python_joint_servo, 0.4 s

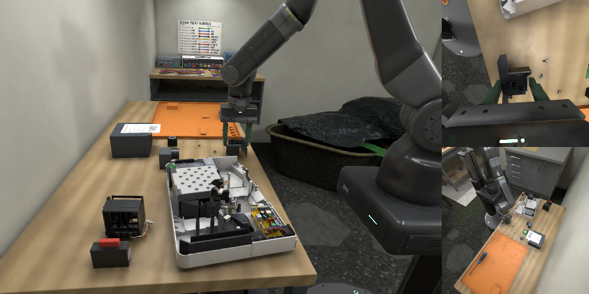R joints 26 44 93 0 43 -116, 457 -262 44, 0 0 -100, 100 0 0, 59. Torso joints 490. Camera 566 523 379, -7 -91 -41, -100 6 5
arm.servo_j([0.447, 0.761, 1.629, 0.004, 0.750, -2.024])
arm.gripper.move(0.059)
torso.move(0.490)

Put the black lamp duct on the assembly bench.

arm.servo_j([0.443, 0.762, 1.630, 0.004, 0.748, -2.021])
arm.gripper.move(0.054)
